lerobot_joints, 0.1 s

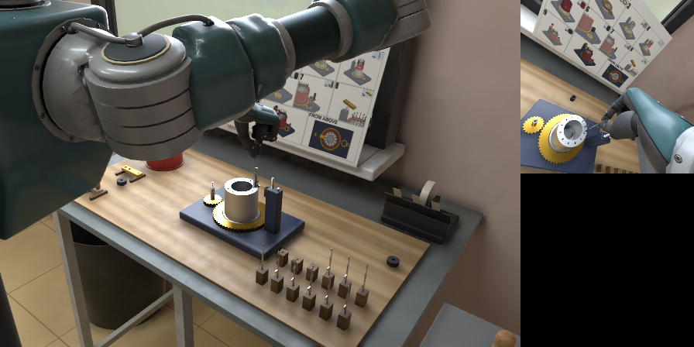R joints 103 29 -122 121 -134 82 -58, 511 -61 209, 11 -4 -99, 94 -32 12, 0, tips 15 41 124, 16 53 126, 6 45 63, -10 42 56, -22 42 51. Torso joints 811. Base. Camera -275 -455 636, 79 38 -48, 45 -89 4
{"j1.pos": 103.4, "j2.pos": 28.7, "j3.pos": -122.0, "j4.pos": 120.8, "j5.pos": -134.4, "j6.pos": 82.0, "j7.pos": -58.4, "grip.pos": 0, "thumb_x.pos": 14.5, "thumb_y.pos": 41.3, "thumb_z.pos": 124.2, "index_x.pos": 16.4, "index_y.pos": 52.5, "index_z.pos": 125.6, "middle_x.pos": 6.3, "middle_y.pos": 45.2, "middle_z.pos": 62.5, "ring_x.pos": -10.3, "ring_y.pos": 42.2, "ring_z.pos": 56.0, "little_x.pos": -21.8, "little_y.pos": 41.8, "little_z.pos": 50.6, "t1.pos": 810.6, "forward.pos": 0.0, "left.pos": 0.0, "turn_left.pos": 0.0}

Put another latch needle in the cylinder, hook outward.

{"j1.pos": 103.1, "j2.pos": 28.7, "j3.pos": -122.2, "j4.pos": 121.1, "j5.pos": -134.8, "j6.pos": 82.1, "j7.pos": -58.0, "grip.pos": 0, "thumb_x.pos": 16.8, "thumb_y.pos": 54.1, "thumb_z.pos": 119.1, "index_x.pos": 18.4, "index_y.pos": 39.6, "index_z.pos": 120.6, "middle_x.pos": 6.3, "middle_y.pos": 44.7, "middle_z.pos": 62.6, "ring_x.pos": -10.6, "ring_y.pos": 42.5, "ring_z.pos": 55.8, "little_x.pos": -21.1, "little_y.pos": 41.0, "little_z.pos": 51.3, "t1.pos": 810.6, "forward.pos": 0.0, "left.pos": 0.1, "turn_left.pos": 0.0}
